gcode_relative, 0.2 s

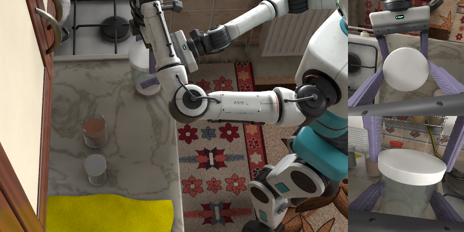R 527 357 1011, 48 84 -26, 87 -50 0, 95. L 515 338 1088, 0 0 -100, -88 47 0, 105. Camera -156 1067 2478, 30 -39 -87, -75 -66 4

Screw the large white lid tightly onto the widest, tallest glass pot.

T1 G91 G1 X0.0 Y0.0 Z0.0 A0.0 B0.0 C0.0 S128.0
T2 G91 G1 X0.0 Y0.0 Z0.0 A0.0 B0.0 C0.0 S94.8
